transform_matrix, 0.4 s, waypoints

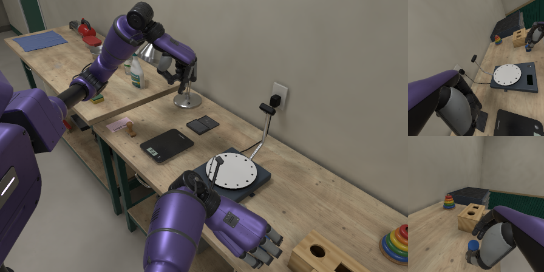R 887 167 76, 46 30 -84, 71 -69 14, 55, tips 26 41 218, 37 123 219, 7 123 219, -22 124 213, -48 128 191. L 546 730 302, 0 0 -100, -100 -1 0, 0, tips 37 -77 140, 30 -84 218, 10 -76 130, -17 -70 116, -39 -68 105. Camera 702 -480 993, -3 79 -61, 100 6 2
right matrix: 0.538 0.709 0.456 0.887 0.656 -0.692 0.302 0.167 0.529 0.136 -0.837 0.076; gripper: 0.055; thumb: 0.026 0.041 0.218; index: 0.037 0.123 0.219; middle: 0.007 0.123 0.219; ring: -0.022 0.124 0.213; little: -0.048 0.128 0.191
left matrix: 0.006 -1.000 -0.002 0.546 -1.000 -0.006 -0.001 0.730 0.001 0.002 -1.000 0.302; gripper: 0.000; thumb: 0.037 -0.077 0.140; index: 0.030 -0.084 0.218; middle: 0.010 -0.076 0.130; ring: -0.017 -0.070 0.116; little: -0.039 -0.068 0.105

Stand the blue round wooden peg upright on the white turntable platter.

right matrix: 0.538 0.709 0.456 0.886 0.656 -0.692 0.303 0.167 0.530 0.136 -0.837 0.055; gripper: 0.028; thumb: 0.027 0.056 0.218; index: 0.037 0.108 0.219; middle: 0.007 0.110 0.219; ring: -0.022 0.110 0.213; little: -0.048 0.113 0.191
left matrix: 0.005 -1.000 -0.001 0.546 -1.000 -0.005 0.000 0.730 0.000 0.001 -1.000 0.302; index: 0.030 -0.083 0.218; middle: 0.010 -0.077 0.130; ring: -0.017 -0.071 0.116; little: -0.039 -0.068 0.104
